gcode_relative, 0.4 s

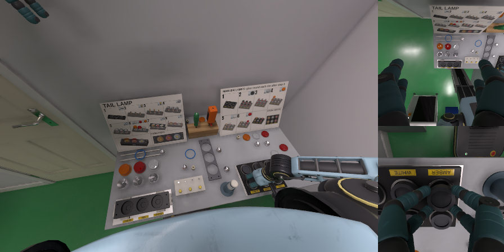R 206 -354 57, 0 0 -100, 0 100 0, 30, tips 18 -23 131, 19 23 131, -19 22 131, -19 -21 131. L 489 284 647, 0 0 -100, 0 -100 0, 112, tips 19 66 131, 19 -66 131, -19 -66 131, -19 66 131. Base. Head -10 54. Camera 124 -14 713, 58 -11 -81, -18 -98 0

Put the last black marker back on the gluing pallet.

T1 G91 G1 X0.4 Y0.0 Z-0.1 A0.0 B0.0 C0.0 S15.1
T2 G91 G1 X0.4 Y-0.1 Z-0.2
